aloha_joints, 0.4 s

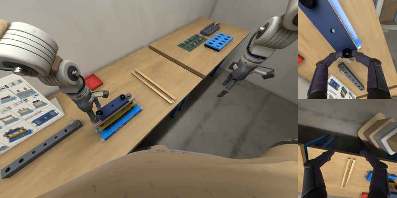R joints 136 58 -130 117 -80 19 7, 330 -400 235, 0 0 -100, -71 71 0, 68, tips 0 -43 146, 0 42 147. L joints 125 19 -127 124 -52 14 -166, 321 185 183, 0 0 -100, -100 -8 0, 21, tips 0 19 146, 0 -19 146. Torso joints 540. Base. Head -9 56. Camera 89 -12 597, 55 -8 -83, -15 -99 0
[2.179, 0.328, -2.220, 2.159, -0.914, 0.240, -2.901, 0.17, 0.000, 0.019, 0.146, 0.000, -0.019, 0.146, 2.370, 1.016, -2.273, 2.040, -1.388, 0.339, 0.128, 0.54, 0.000, -0.043, 0.146, 0.000, 0.042, 0.147, 0.540, 0.000, 0.000, 0.000, -0.152, 0.983]

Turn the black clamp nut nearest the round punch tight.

[2.166, 0.334, -2.201, 2.152, -0.938, 0.242, -2.396, 0.23, 0.000, 0.024, 0.146, 0.000, -0.023, 0.147, 2.369, 1.015, -2.273, 2.038, -1.388, 0.339, 0.128, 0.53, 0.000, -0.043, 0.146, 0.000, 0.042, 0.147, 0.540, 0.000, 0.000, 0.000, -0.153, 0.983]
